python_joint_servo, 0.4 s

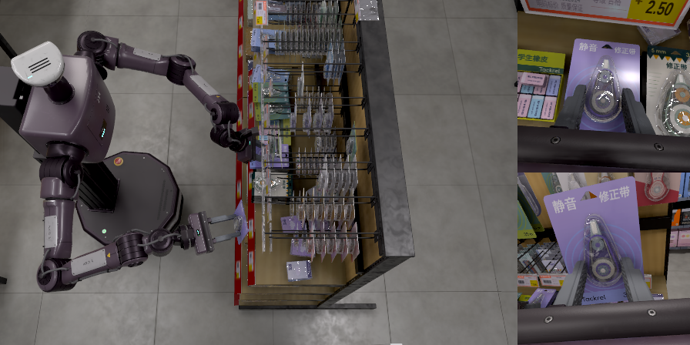R joints 19 78 9 109 -40 -1 94, 614 -357 1216, 92 35 -18, 33 -94 -11, 40. L joints 71 4 -58 67 -72 -66 128, 684 -17 970, 69 7 -72, 10 -100 0, 40. Torso joints 680. Base. Camera 689 -689 2490, -1 37 -93, 100 8 2
right.servo_j([0.327, 1.354, 0.154, 1.908, -0.701, -0.013, 1.643])
right.gripper.move(0.040)
left.servo_j([1.241, 0.074, -1.005, 1.166, -1.261, -1.149, 2.225])
left.gripper.move(0.040)
torso.move(0.680)
base.move(0.000, 0.000, 0.000)

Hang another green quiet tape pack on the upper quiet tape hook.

right.servo_j([0.325, 1.354, 0.155, 1.907, -0.701, -0.012, 1.642])
right.gripper.move(0.033)
left.servo_j([1.239, 0.076, -1.000, 1.174, -1.271, -1.153, 2.232])
left.gripper.move(0.064)
